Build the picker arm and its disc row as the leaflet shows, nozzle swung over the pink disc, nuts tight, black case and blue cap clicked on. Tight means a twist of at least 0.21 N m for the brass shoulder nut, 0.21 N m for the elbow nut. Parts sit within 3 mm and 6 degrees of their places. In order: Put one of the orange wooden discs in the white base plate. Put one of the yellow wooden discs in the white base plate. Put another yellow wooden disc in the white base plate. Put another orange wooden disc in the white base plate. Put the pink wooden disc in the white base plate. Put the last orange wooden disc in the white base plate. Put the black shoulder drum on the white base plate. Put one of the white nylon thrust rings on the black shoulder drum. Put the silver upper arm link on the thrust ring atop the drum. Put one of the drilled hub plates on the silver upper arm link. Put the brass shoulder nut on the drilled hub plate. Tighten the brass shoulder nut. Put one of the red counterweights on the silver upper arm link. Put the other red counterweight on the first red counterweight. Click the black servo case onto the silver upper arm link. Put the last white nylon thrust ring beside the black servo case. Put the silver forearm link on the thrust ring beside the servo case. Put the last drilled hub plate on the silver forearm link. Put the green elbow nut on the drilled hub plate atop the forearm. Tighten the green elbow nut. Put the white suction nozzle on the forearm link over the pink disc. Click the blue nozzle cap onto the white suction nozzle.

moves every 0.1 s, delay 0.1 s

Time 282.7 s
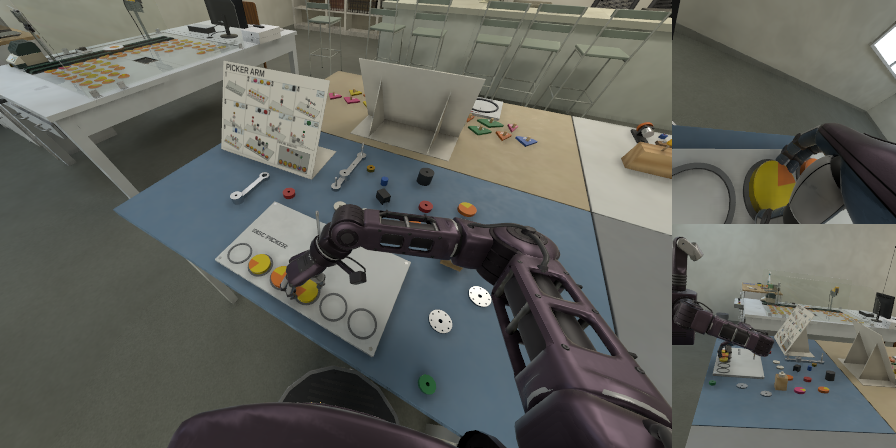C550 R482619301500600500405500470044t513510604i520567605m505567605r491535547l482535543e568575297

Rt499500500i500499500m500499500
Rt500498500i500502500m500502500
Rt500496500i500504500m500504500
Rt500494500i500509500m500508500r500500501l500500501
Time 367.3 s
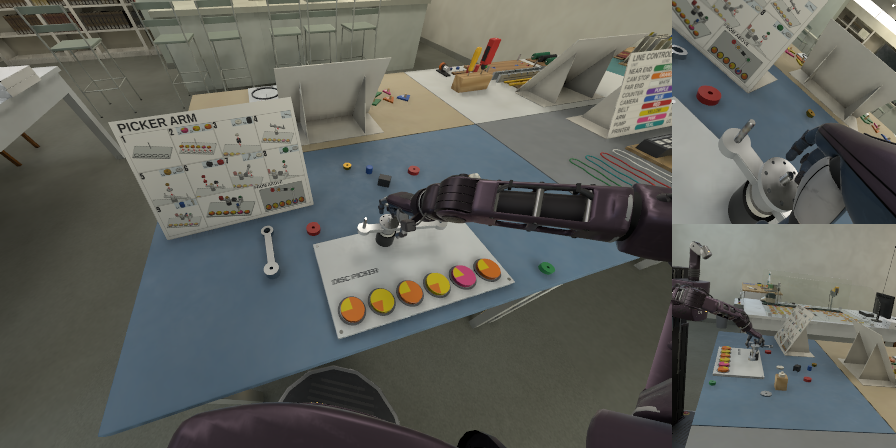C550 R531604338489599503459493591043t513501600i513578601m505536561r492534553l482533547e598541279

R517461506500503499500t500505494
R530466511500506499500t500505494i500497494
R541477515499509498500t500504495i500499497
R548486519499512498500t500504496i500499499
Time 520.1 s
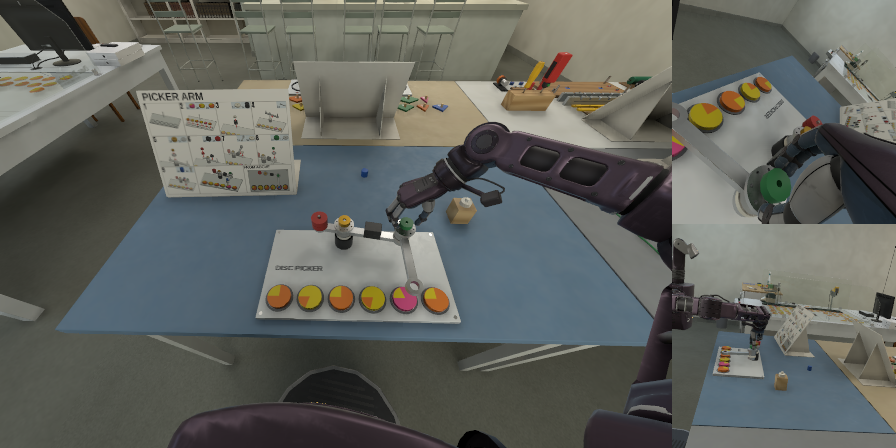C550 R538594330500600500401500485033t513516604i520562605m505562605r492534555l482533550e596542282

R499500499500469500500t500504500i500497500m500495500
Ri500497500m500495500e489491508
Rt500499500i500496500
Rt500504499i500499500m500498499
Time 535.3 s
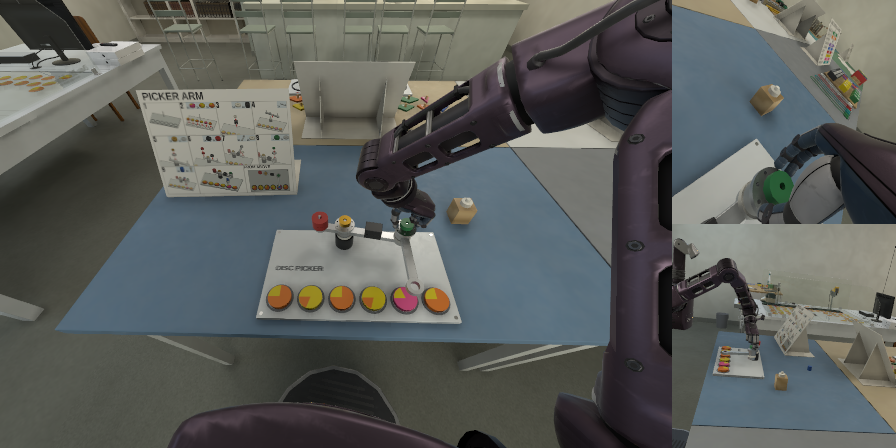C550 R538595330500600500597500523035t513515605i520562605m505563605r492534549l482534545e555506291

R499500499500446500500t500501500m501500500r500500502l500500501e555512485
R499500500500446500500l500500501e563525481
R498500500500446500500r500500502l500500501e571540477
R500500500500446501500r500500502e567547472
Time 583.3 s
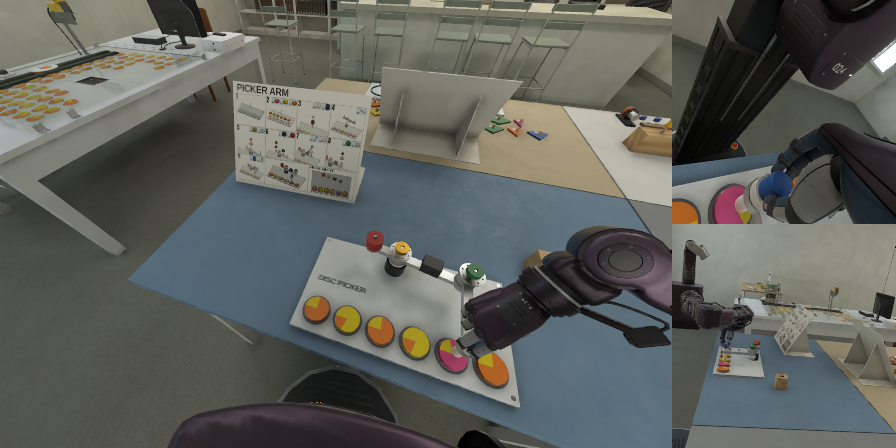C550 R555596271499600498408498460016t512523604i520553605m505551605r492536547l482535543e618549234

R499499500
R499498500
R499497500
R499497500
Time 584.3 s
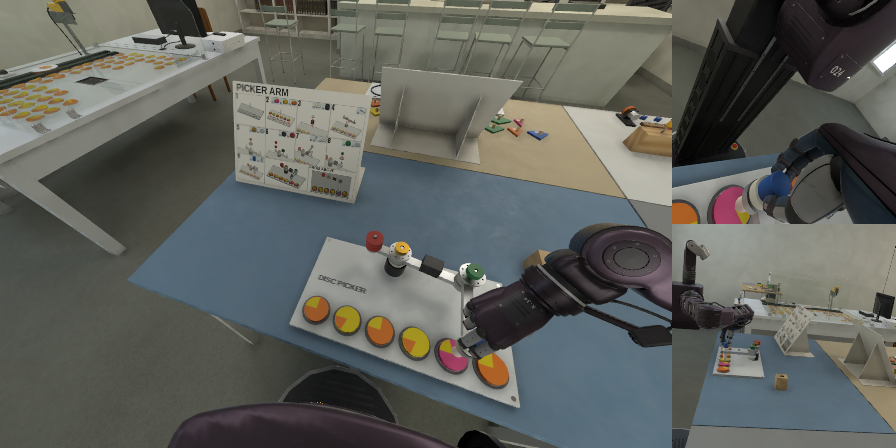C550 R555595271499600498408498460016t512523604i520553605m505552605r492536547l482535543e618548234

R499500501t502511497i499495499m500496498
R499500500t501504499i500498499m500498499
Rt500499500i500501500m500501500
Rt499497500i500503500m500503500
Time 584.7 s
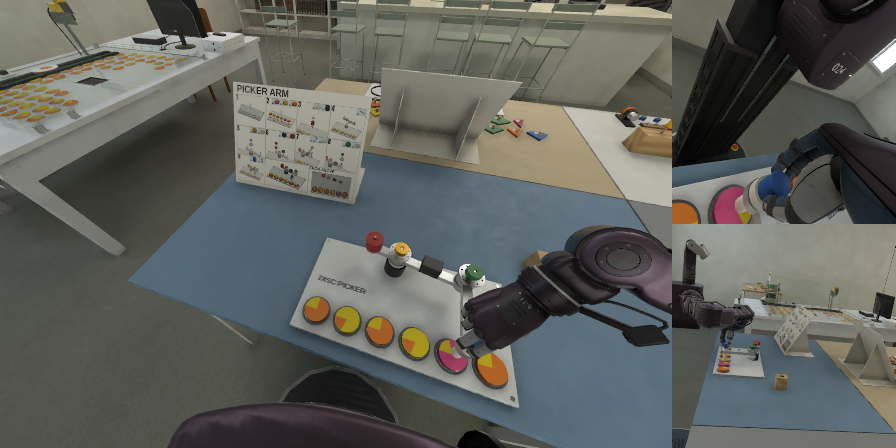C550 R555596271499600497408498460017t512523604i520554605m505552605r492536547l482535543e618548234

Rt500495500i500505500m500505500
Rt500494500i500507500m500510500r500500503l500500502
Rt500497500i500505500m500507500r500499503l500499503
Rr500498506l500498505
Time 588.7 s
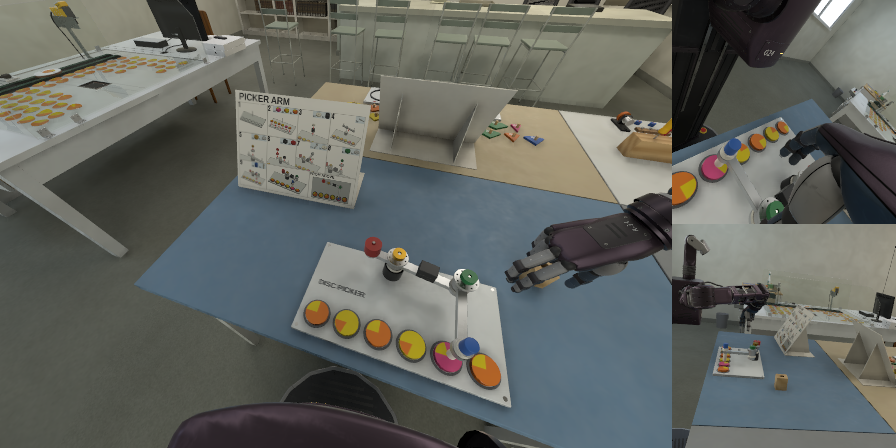C550 R574574286498600497400498498070t513498604i520581605m505581605r492534555l482532550e617536228

hold
hold
hold
hold
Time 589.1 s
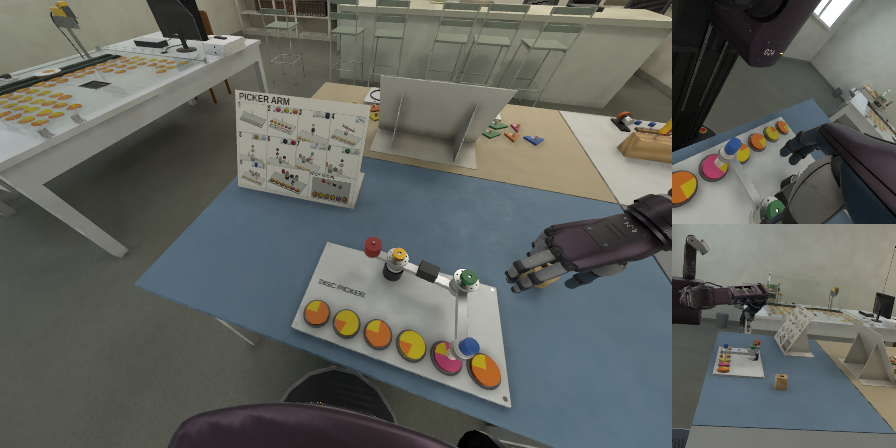C550 R575574286498600497400498498070t513498604i520581605m505581605r492534555l482532550e617537228

hold
hold
hold
hold
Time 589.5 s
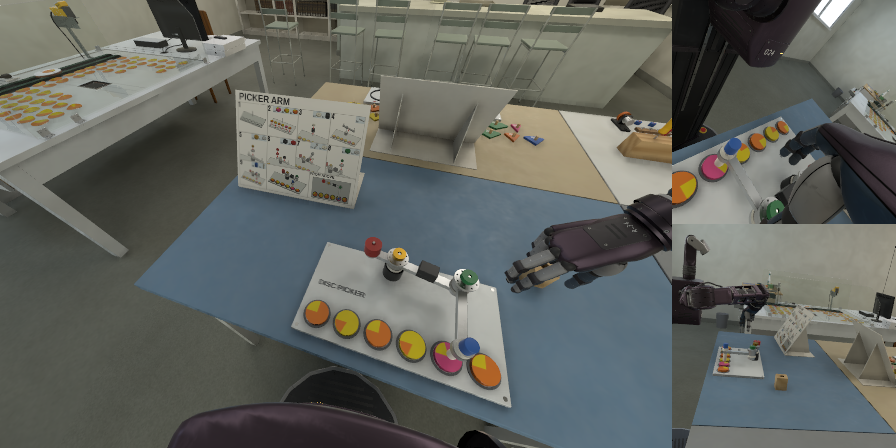C550 R575574286498600497400498498070t513498604i520581605m505581605r492534555l482532550e617537228

hold
hold
hold
hold
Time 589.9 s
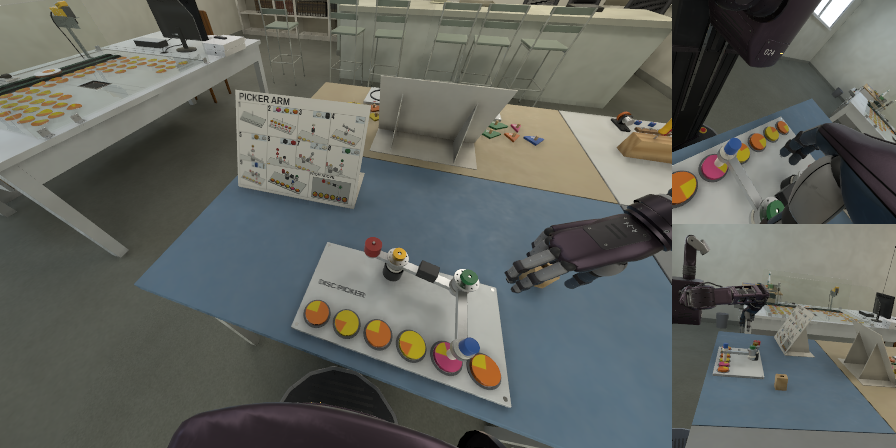C550 R575574286498600497400498498070t513498604i520581605m505581605r492534555l482532550e617537228

done
